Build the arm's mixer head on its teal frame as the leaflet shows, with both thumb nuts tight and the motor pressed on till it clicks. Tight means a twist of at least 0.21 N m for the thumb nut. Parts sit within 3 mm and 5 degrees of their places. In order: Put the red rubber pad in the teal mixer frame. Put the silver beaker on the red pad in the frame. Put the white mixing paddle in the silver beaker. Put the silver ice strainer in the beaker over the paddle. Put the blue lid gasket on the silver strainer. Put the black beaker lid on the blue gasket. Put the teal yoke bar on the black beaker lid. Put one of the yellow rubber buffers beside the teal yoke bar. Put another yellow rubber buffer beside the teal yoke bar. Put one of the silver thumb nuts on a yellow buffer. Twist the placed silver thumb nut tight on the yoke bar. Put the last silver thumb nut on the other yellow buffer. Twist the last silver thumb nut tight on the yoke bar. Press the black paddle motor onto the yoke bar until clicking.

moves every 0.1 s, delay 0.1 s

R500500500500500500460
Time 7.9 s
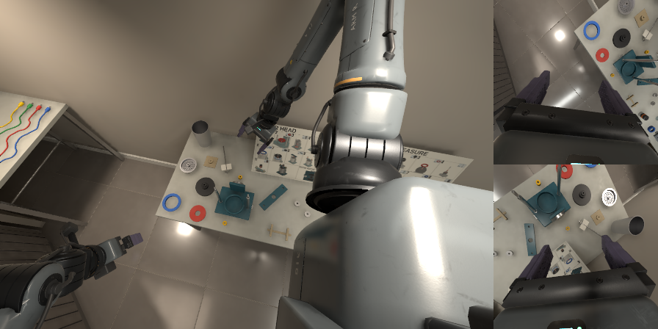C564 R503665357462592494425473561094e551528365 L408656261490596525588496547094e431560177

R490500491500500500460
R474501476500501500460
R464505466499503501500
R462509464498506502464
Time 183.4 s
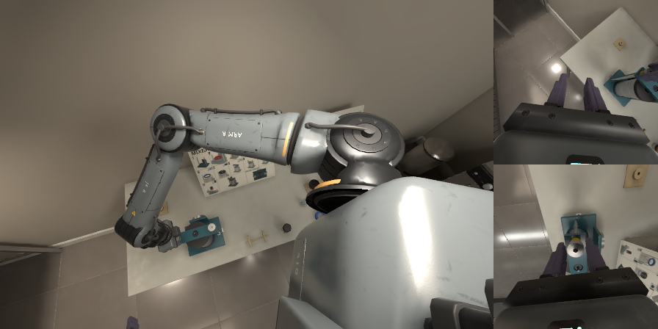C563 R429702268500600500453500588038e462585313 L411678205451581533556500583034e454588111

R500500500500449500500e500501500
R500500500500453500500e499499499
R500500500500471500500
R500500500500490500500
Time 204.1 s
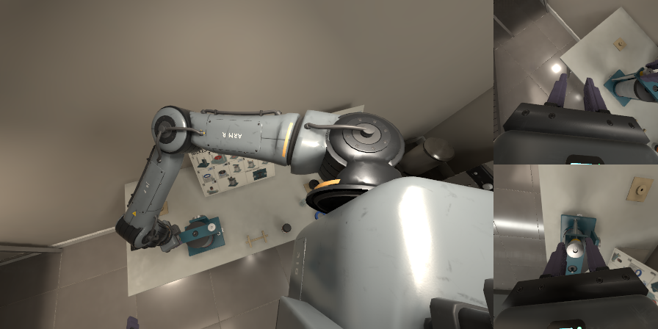C563 R428704268500600500436500577038e462586313 L411678205451581533556500583034e454588111

R500500500500453500500
R500500500500471500500
R500499499500490500500
hold
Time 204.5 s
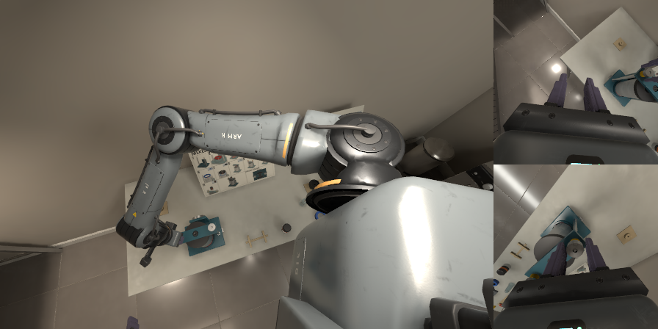C563 R428704267500600500403500523038e462584312 L411678205451581533556500583034e454589111

R500500500500500500462
hold
hold
hold
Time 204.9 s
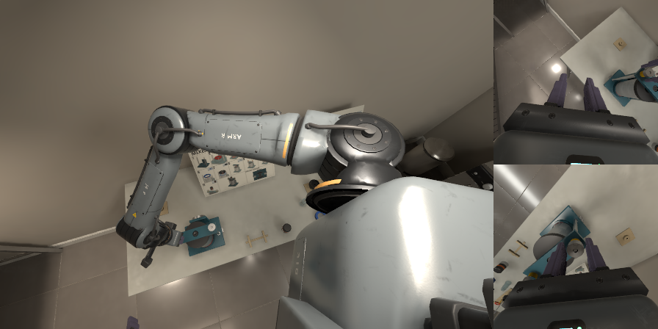C563 R429704267500600500402500522034e461584312 L411678205451581533556500583034e454589111

hold
hold
R499500501500504500500
R499500501500522500500
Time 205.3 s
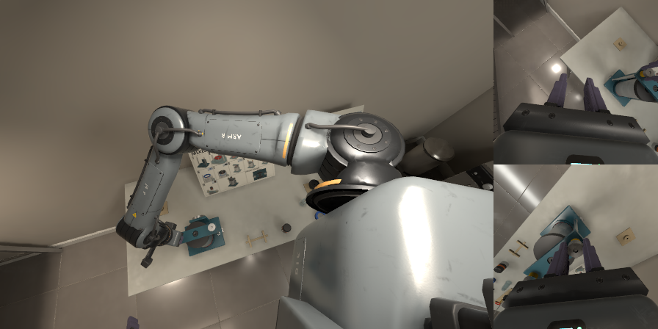C563 R429704267500600500403500522029e461584312 L411678205451581533556500583034e454589111

R499500501500542500500
R499500500500550500500
R499500500500551500500
R499500500500551500500
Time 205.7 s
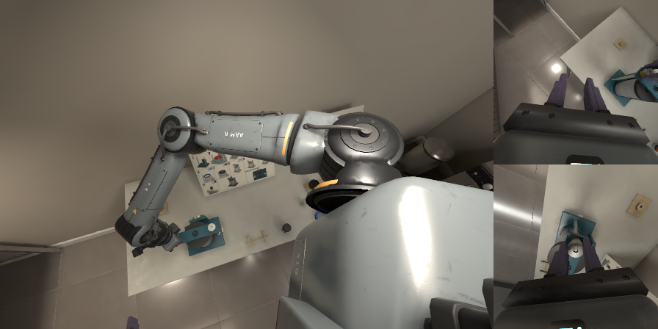C563 R429704267500600500434500575029e464589315 L411678205451581533556500583034e454588111

R499500500500550500500
R500500500500550500500
R500500500500551500500
R500500500500551500500
